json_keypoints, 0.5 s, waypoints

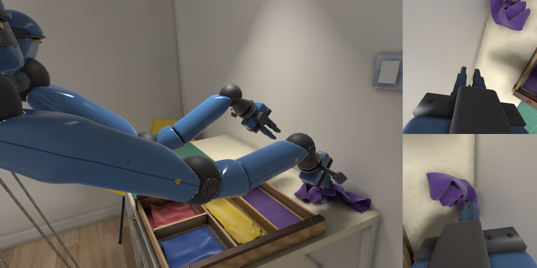R 845 -67 860, 67 17 -72, 70 17 69, 2. L 808 141 974, 71 -10 -69, -70 -4 -72, 18. Base. Camera 209 -612 1286, 37 88 -31, 91 -41 -7
{"right": {"points": [764.4, -87.0, 946.6, 837.5, -69.1, 852.4, 853.0, -65.2, 867.8]}, "left": {"points": [722.0, 153.4, 1057.0, 794.4, 140.2, 960.2, 821.2, 141.6, 987.7]}, "base": [0.0, 0.0, 0.000]}

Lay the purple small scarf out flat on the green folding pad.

{"right": {"points": [761.9, -86.0, 1090.6, 834.1, -68.3, 995.6, 851.5, -64.0, 1012.8]}, "left": {"points": [722.2, 152.8, 1177.7, 794.6, 139.6, 1080.9, 821.4, 141.0, 1108.4]}, "base": [0.0, -0.1, 0.000]}
